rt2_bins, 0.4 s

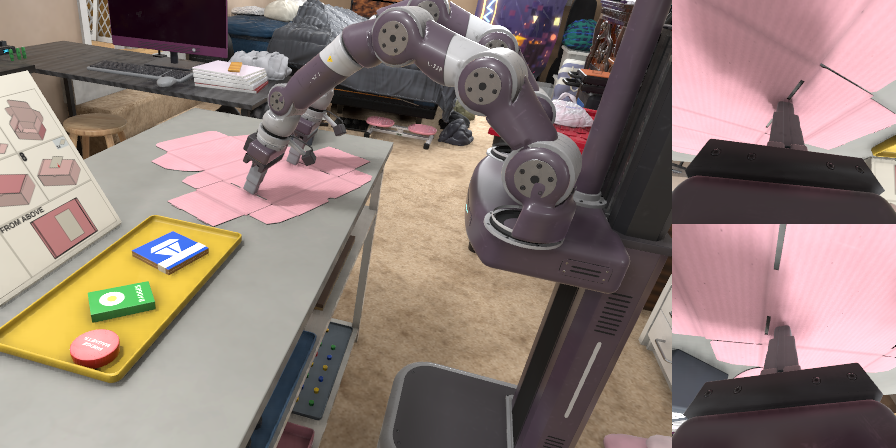R 595 -157 818, 28 0 -96, -1 100 0, 0. L 616 54 819, 36 -4 -93, 9 100 0, 0. Base. Camera 200 980 1283, 20 -86 -47, -96 -27 10

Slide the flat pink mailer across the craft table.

0 122 128 127 128 131 136 255 116 130 127 129 137 137 255 128 128 128
